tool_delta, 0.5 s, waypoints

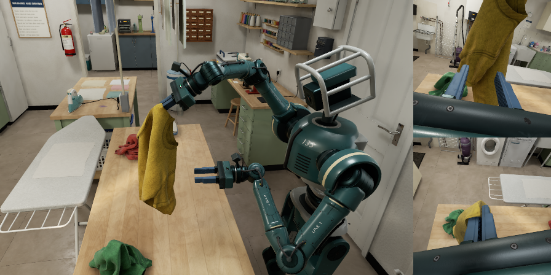R -150 344 868, -82 57 -7, -28 -28 92, 2. L -18 584 840, -100 3 -6, -6 0 100, 45. Base. Camera 1790, 1 46 89, 100 -2 0

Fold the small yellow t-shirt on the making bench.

R500500500500500500498 L508529511531500499500
